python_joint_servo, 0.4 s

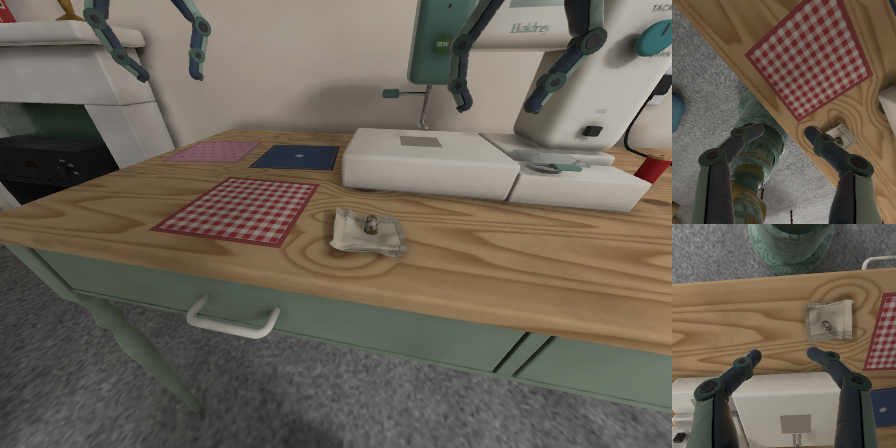R joints 114 37 -98 125 101 -84 -3, 327 -61 153, 0 0 -100, 1 100 0, 34, tips 0 -23 97, 0 22 97. L joints 120 68 -102 127 -78 92 18, 330 210 171, 0 0 -100, 76 -65 0, 30, tips 0 21 96, 0 -20 97. Torso joints 263. Camera 125 18 169, 81 16 -56, 20 -98 0
right.servo_j([1.991, 0.643, -1.711, 2.174, 1.767, -1.469, -0.060])
right.gripper.move(0.034)
right.move_thumb(0.000, -0.023, 0.097)
right.move_index(0.000, 0.022, 0.097)
left.servo_j([2.098, 1.186, -1.772, 2.222, -1.363, 1.608, 0.323])
left.gripper.move(0.030)
left.move_thumb(0.000, 0.021, 0.096)
left.move_index(0.000, -0.020, 0.097)
torso.move(0.263)

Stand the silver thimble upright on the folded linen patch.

finish()
